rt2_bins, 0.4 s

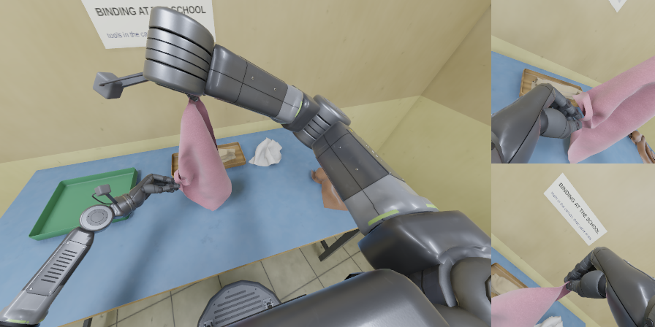R 492 -8 481, 47 -14 -87, 88 11 46, 0, tips 14 43 125, 23 49 125, 4 50 125, -12 47 122, -28 50 110. L 479 118 184, 0 -95 -31, -100 0 1, 0, tips 15 -37 126, 22 -50 125, 4 -47 125, -13 -47 122, -28 -49 109. Base. Camera 70 -20 663, 66 -19 -73, -27 -96 0

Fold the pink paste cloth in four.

0 128 128 128 128 128 128 255 128 128 128 128 128 128 128 128 128 128 128 128 128 128 128 128 128 128 128 128 128 255 128 128 128 128 128 128 128 128 128 128 128 128 128 128 128 128 128 128
